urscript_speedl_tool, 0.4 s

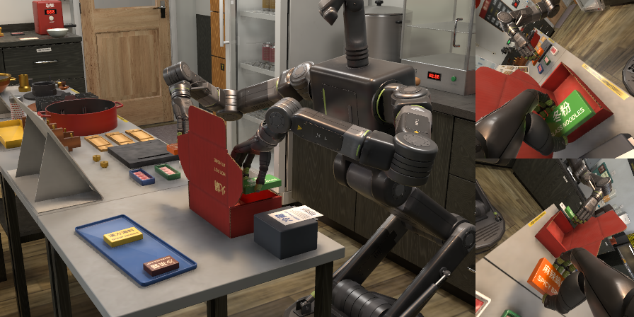R -162 547 1818, -19 97 -12, 52 0 -86, 51, tips 15 13 124, 21 79 125, 4 79 126, -12 75 121, -27 74 109. L 27 549 1475, -19 98 -12, 51 0 -86, 51, tips 15 -13 124, 21 -78 125, 4 -79 125, -12 -78 121, -27 -74 109. Base. Camera 1443, 0 31 95, 100 1 0

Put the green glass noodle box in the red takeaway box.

speedl(in_tool([0.000, -0.002, 0.001, 0.00, 0.00, 0.00]), a=5) # right
rq_move(160) # right
set_thumb([0.000, 0.000, 0.000]) # right
set_index([0.000, 0.000, 0.000]) # right
set_middle([0.000, 0.000, 0.000]) # right
set_ring([0.000, 0.000, 0.000]) # right
set_little([0.000, 0.000, 0.000]) # right
speedl(in_tool([-0.005, -0.208, 0.046, 0.00, 0.00, 0.00]), a=5) # left
rq_move(160) # left
set_thumb([0.000, 0.000, 0.000]) # left
set_index([0.000, 0.000, 0.000]) # left
set_middle([0.000, 0.000, 0.000]) # left
set_ring([0.000, 0.000, 0.000]) # left
set_little([0.000, 0.000, 0.000]) # left
set_base([0.000, 0.000, 0.000])
